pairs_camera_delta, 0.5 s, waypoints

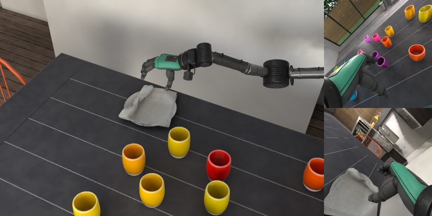R -23 -95 1482, -33 60 73, -89 -45 -3, 80, tips 15 -1 124, 21 94 125, 4 94 126, -13 95 121, -27 92 108. L 680 87 1150, 0 72 70, 45 -62 64, 96, tips 15 12 123, 21 -106 124, 4 -106 125, -13 -107 122, -28 -104 102. Camera 1858, 0 -72 -69

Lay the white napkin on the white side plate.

R: position x=+108 y=-19 z=-29 rotation rx=-1.7 ry=+3.8 rz=-2.4 grip=+1 thumb thumb_x=+0 thumb_y=-1 thumb_z=+0 index index_x=+0 index_y=+0 index_z=+0 middle middle_x=+0 middle_y=+0 middle_z=+0 ring ring_x=+0 ring_y=+0 ring_z=+0 little little_x=+0 little_y=+3 little_z=-1 | L: position x=+0 y=-1 z=+0 rotation rx=-0.2 ry=+0.1 rz=+0.1
